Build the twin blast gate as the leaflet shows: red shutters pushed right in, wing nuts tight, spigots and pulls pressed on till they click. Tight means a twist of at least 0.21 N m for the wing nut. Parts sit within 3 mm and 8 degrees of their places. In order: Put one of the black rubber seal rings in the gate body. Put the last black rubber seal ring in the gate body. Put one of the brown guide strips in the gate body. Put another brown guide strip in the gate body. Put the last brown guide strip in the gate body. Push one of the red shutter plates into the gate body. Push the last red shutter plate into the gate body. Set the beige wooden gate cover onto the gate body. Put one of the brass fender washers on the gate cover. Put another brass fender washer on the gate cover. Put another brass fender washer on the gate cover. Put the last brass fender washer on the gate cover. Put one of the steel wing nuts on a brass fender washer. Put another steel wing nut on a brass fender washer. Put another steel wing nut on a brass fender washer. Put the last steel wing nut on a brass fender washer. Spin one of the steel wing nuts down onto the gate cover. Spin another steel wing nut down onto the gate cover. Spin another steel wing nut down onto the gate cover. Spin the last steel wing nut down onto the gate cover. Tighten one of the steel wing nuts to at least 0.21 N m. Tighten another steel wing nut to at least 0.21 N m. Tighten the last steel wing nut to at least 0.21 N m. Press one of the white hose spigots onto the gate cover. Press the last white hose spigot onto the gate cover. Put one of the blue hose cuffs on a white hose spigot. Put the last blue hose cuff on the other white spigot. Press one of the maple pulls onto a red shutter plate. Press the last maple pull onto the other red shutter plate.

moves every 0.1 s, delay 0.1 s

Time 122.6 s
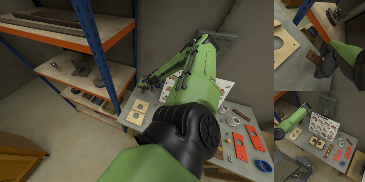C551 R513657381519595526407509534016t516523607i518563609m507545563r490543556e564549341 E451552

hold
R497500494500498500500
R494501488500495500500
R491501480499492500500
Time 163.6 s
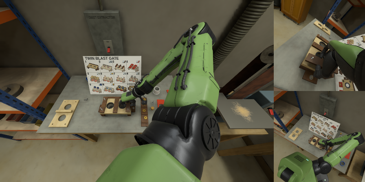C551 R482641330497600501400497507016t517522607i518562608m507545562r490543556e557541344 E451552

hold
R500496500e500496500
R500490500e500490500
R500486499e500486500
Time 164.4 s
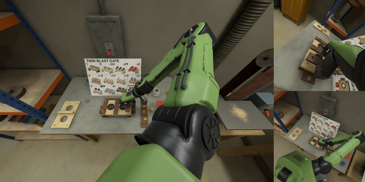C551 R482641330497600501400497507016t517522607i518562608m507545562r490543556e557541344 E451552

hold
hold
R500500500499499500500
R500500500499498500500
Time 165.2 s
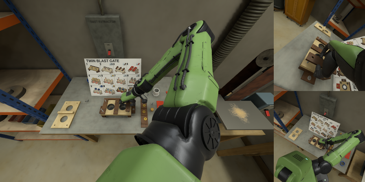C551 R482642331498600498400498503016t517523607i518563608m507545562r490543556e555540344 E451552

hold
R500501499
R499504499
R499505500
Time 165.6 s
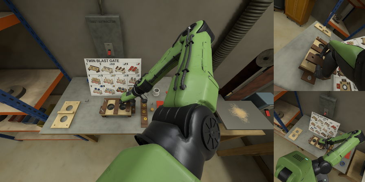C551 R482642330498600498400498503016t517523607i518563608m507545562r490543556e555539344 E451552

hold
R500500500
hold
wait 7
R501500500500501500500
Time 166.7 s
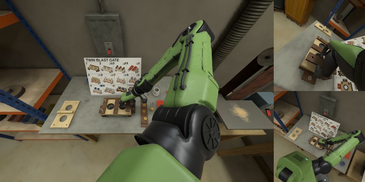C551 R482642330498600498400498503016t517523607i518563608m507545562r490543556e555539344 E451552

hold
hold
hold
R499500499500501500500
R499499499
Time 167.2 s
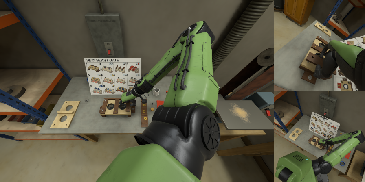C551 R483642331498600498400498504016t517523607i518563608m507545562r490543556e555540344 E451552

hold
hold
hold
hold
R500501501
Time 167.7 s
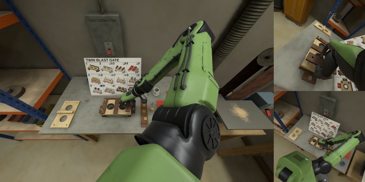C551 R482642330498600498400498504016t517523607i518563608m507545562r490543556e555540344 E451552

hold
R500500500
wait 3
R500501500
R500505500e500505500
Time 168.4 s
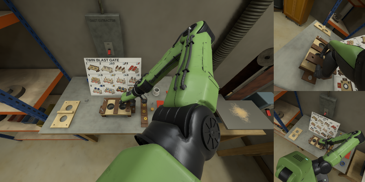C551 R483642331498600498400498505016t517523607i518563608m507545562r490543556e555540344 E451552

R500507500e500508500
R499505499e500506500
R499502500
R500500500
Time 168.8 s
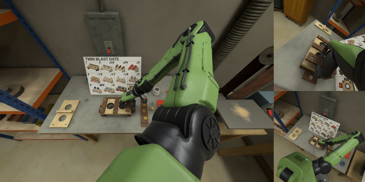C551 R482642330498600498400498505016t517523607i518563608m507545562r490543556e555540344 E451552

hold
hold
R500501500
R500506500e501507500
R500513500e501514500
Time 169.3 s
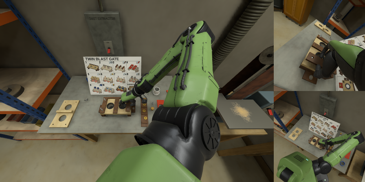C551 R483642331498600498400498505016t517523607i518563608m507545562r490543556e555540344 E451552

R500517500e500518500
R499515500500499500500e499515500
hold
hold
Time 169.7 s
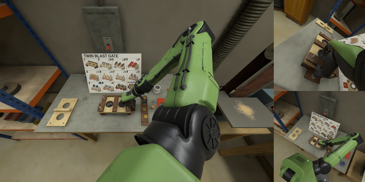C551 R482642330498600498400498504016t517523607i518563608m507545562r490543556e556539344 E451552

hold
hold
hold
Rt500501499i500497499
Rt499500500i500499500
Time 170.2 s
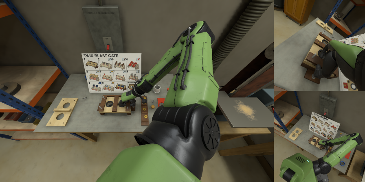C551 R482642331498600498400498504016t517523607i518563608m507545562r490543556e555540344 E451552

Rt500498500i500501500
Rt500497500i500503500
Rt500496500i500504499
Rt499492501i499512499m500499503r500499502
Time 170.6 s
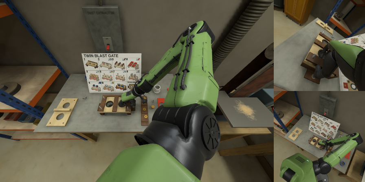C551 R482642331498600498400498504019t517521607i518564608m507545562r490543556e555540344 E451552

Rt498494502i498512499m500499506r500499505
Rt499498500r500499505
Rt500502499m500500506r500499506
Rm500500506r500499505
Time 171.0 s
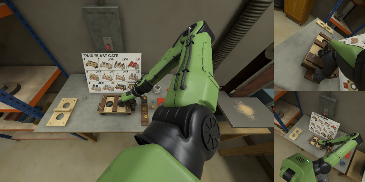C551 R482642331498600498400498504031t515514608i516577607m507544567r490542560e555540344 E451552

Rr500499504
Rm499500503
Rr500500501
Rr500500501
hold
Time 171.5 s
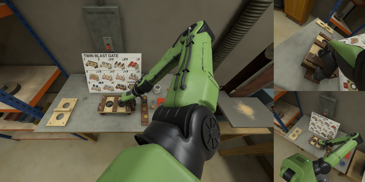C551 R482642331498600498400498504029t516517607i516578607m506544574r490540565e555540344 E451552

R500498499
R500492499e501492500
R500483500e500484500
R500476500e500478500
R501473500e499476500
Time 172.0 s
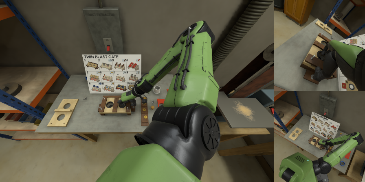C551 R482642330498600498400498504029t516517607i516578607m506544574r490540566e555540344 E451552

R501475500e500477500
R501479500e501479500
R502487500e502487500
hold
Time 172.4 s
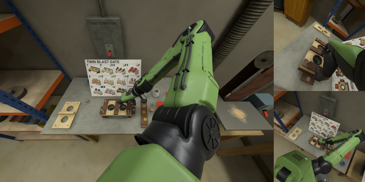C551 R482641330498600498400498504029t516517607i516578607m506544574r490540566e555540344 E451552

hold
hold
hold
hold
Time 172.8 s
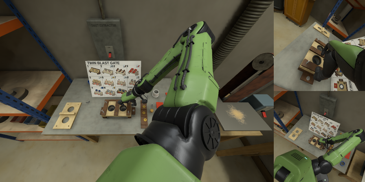C551 R483642330498600498400498504029t516517607i516578607m506544574r490540566e556540344 E451552

B500500497
B500500487
B500500472
B500500457
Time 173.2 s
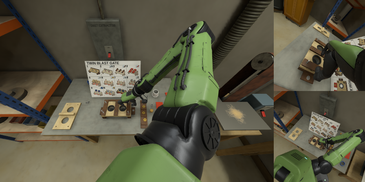C551 R483642330498600498400498504029t516517607i516578607m506544574r490540566e557540344 E451552

R501500500 B500500445
R501500500500501500500 B500500435
B500500429
B500500426
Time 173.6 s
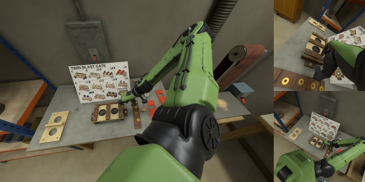C551 R483642331498600498400498504029t516517607i516578607m506544574r490540566e556540344 E451552

B500500427
B500500430
B500500437
B500500446
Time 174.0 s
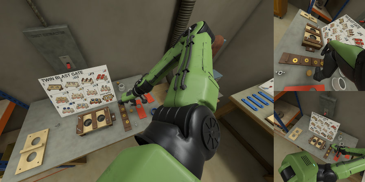C551 R483642330498600498400498505029t516517607i516578607m506544574r490540566e555540344 E451552

R499500500 B500500458
B500500472
B500500487
R498500500500499500500
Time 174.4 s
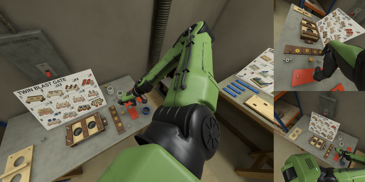C551 R483642331498600498400498505029t516517607i516578607m506544574r490540566e556540344 E451552

hold
hold
hold
hold
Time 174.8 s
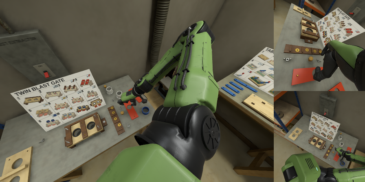C551 R482642331498600498400498504029t516517607i516578607m506544574r490540566e556540344 E451552

R500501502500498500500t501508499i500494500
R501502504500495500500t502513499i501488500
R502504507501492500500i501488500
R503504509501491500500t500500499i500500499
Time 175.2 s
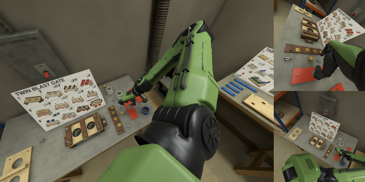C551 R483642331498600498400498500020t517523607i517572607m506544574r490540566e555540344 E451552

R503504511500489500500t499498499i500500499m501500498r500500498
R504503511500487500500t499498500i500497500m500500501r500500501
R504502512500487500500t500501501i500496501r500500501
R505501512501487501500t501503501i500496501r500500501
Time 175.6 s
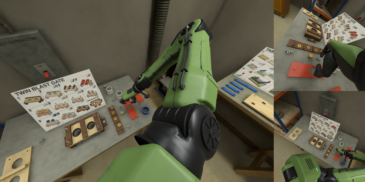C551 R484644336498600498401498484016t517525606i517568607m506544573r490540565e553539345 E451552

R505500512501487501500i500500501
R506499512500487501500t500502499i500497499m500500499r500500499
R505498512500489501500t500501500i500498500m501500500
R505498510500490501500t500500499i500497499
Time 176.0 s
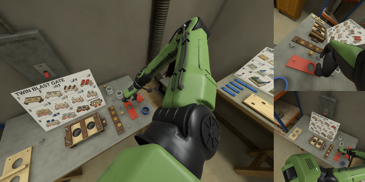C551 R486644341497600498406496465011t517528606i517565608m506544574r490540566e550537346 E451552

R504499507500492501500t501503499i501496498m500500498r500500498
R503499505500494501500t500501500i500499500m499500500r500500501
R502499503i500501501r500500501
Rm500500502
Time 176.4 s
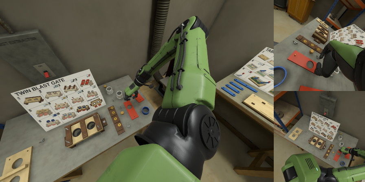C551 R488643344495600498411495454007t518530606i518562607m506543573r490540565e549537346 E451552

hold
hold
R499502500
R500508500e499507500
R500516500e499515500
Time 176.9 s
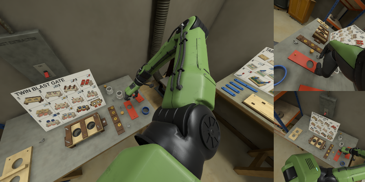C551 R488643345495600498412495453009t517530606i518564608m506543574r490540566e549537346 E451552

R500523500e499521500
R499527500e499523500
R499527500e500523500
R498526500e500523500
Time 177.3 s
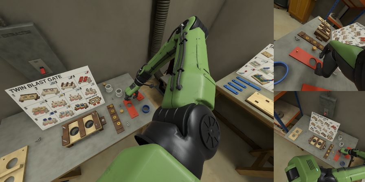C551 R488644345496600498412495454009t517530606i518564608m506543574r490540566e549537346 E451552

R498525500e499522500
R498524500e499522500
R498519501e499520500
R498511501e499513500
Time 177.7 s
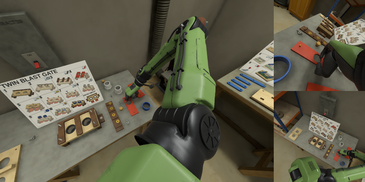C551 R489644344496600499412496454009t517530606i518564608m506543574r490540566e549537346 E451552

hold
hold
hold
hold
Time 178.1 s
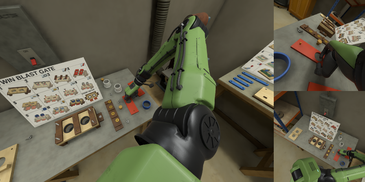C551 R488643345495600498412495453009t517530606i518564608m506543574r490540566e549537346 E451552

hold
R500503500
R500508500e499508500
R500512500e499512500
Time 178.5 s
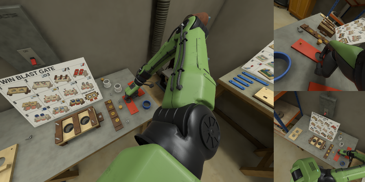C551 R488643345495600498412495453009t517530606i518564608m506543574r490540566e549537346 E451552

R499511500e499510500
hold
hold
Rt500500501
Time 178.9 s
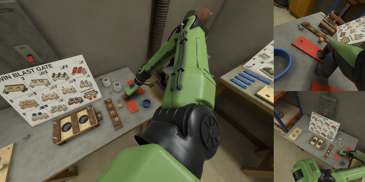C551 R488643345495600498412495453008t517530606i518563608m506543574r490540566e548537346 E451552

hold
hold
Rt500505501i500495500
hold
Ri500495500
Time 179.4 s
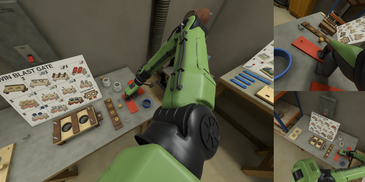C551 R488643345495600498412495453005t517532606i518561608m506543574r490540566e549537346 E451552

Rt500502500i500495500
Ri501495500
Rt500501500i501495500
Rt500499500i500499500
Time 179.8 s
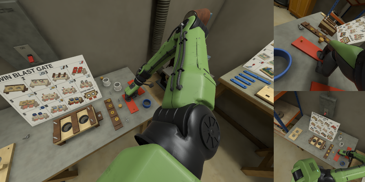C551 R488643345495600498412495453000t517535606i519556608m506543574r490540566e549537346 E451552

Rt500502498i500497498m500500499r500500499
Rt501506496i501494496m500500497r500500497
Rt502508496i502492495
Rm500500497r500500497
Rt501509497i501491496m500500497r500500497
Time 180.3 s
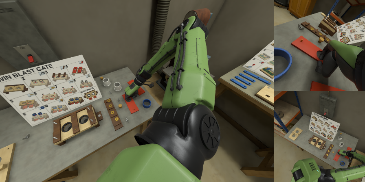C551 R488643345495600498412495453000t518536605i519555607m506543572r490540563e549537346 E451552

Rm500500497
R500499500m500500497r500500497
R500495500t501509495m500500497r500501497e500495500
R500490500e500489500
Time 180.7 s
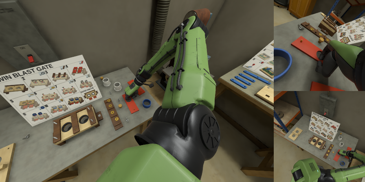C551 R488643345495600497412494453000t518536606i519554608m506544568r490540560e549537346 E451552

R501489499t501509495i502491494m500500497r500501497e500488500
R501493499
hold
Rm500501498r500501499
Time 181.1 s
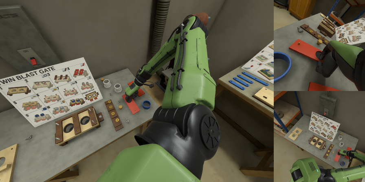C551 R488643345495600498412495453000t517536606i519555608m507544565r490542557e549537346 E451552

hold
hold
hold
R500497500
R500492500e499492500
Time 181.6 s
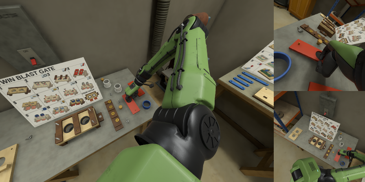C551 R488643345495600498412495453000t517536606i519554608m507545563r490543556e549537346 E451552

R500490500e499490500
R500494499
hold
hold
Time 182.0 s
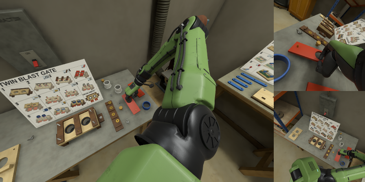C551 R488643345495600498412495453000t517536606i519554608m507545563r490543556e549537346 E451552

hold
R499499500
hold
R500495500e499496500
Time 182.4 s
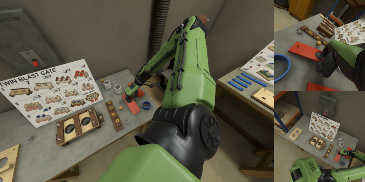C551 R488643345495600498412495453000t517536606i519554608m507545563r490543556e549537346 E451552

R500490500e499490500
R500488500e499488500
R500491499e500492500
hold
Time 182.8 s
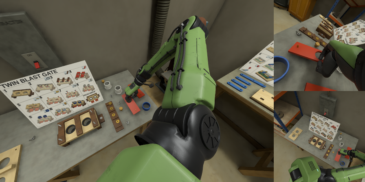C551 R488643345495600498412495453000t517536606i519554608m507545563r490543556e549536346 E451552

hold
hold
hold
hold
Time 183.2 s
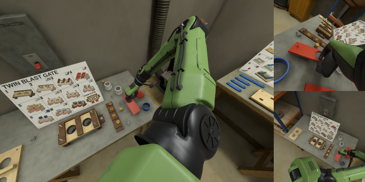C551 R488643345495600498412495453000t517536606i519554608m507545563r490543556e549537346 E451552

R500497500
R500492500e499492500
R500484500e499484500
R500477499e499479500
R500471499e499476500
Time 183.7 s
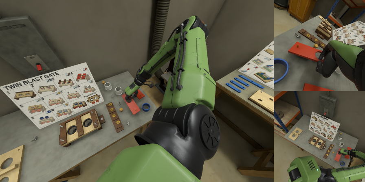C551 R488643345495600498412495453000t517536606i519554608m507545563r490543556e549536346 E451552

R501471499e499476500
R502474500t502508496r500501500e499477500
R502475499e499477500
R502476499e499478500
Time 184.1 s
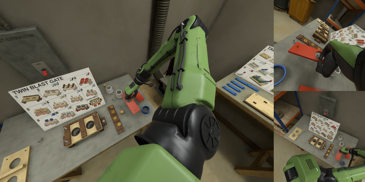C551 R488642345495600497412494453000t517536606i519554608m507545563r490543556e549536346 E451552

R502475499e499477500
R502478499e500478500
R502485499e500483500
R501493499
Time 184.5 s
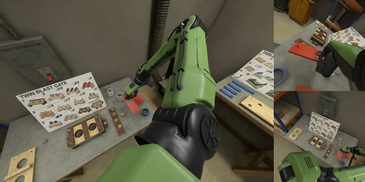C551 R488643345495600497412494453000t517536606i519554608m507545563r490543556e549537346 E451552

hold
R499500500
hold
hold
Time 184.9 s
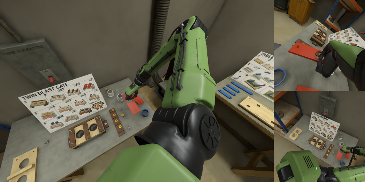C551 R488643345495600498412495453000t517536606i519554608m507545563r490543556e549537346 E451552

R499500499500502500500
R499501499500504499500
R499502499500507499500
R498503499501509499500
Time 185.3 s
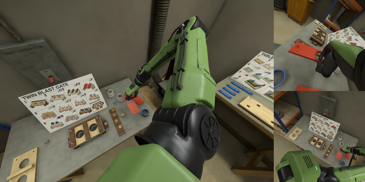C551 R488644344496600498410495456000t517536606i519554608m507545563r490543556e549537346 E451552

R498504499501511499500
R498504499501512499500
R499503499501512500500
R499503499501512500500
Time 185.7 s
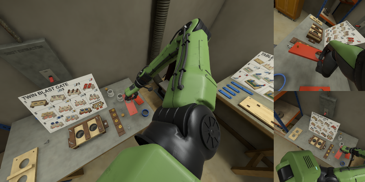C551 R488645344497600499405497468000t517536606i519554608m507545563r490543556e552539345 E451552

R499502499500513500500
R498501499500513500500
R499501499500512500500
R499501499501512500500
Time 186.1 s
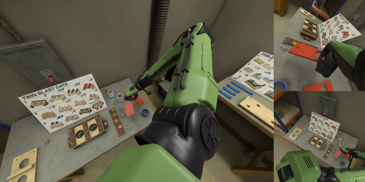C551 R487646344497600501401497489000t517536606i519554608m507545563r490543556e556541344 E451552

R500501499501513500500
R500500499500512500500
R500500499500512500500
R500499499500512500500
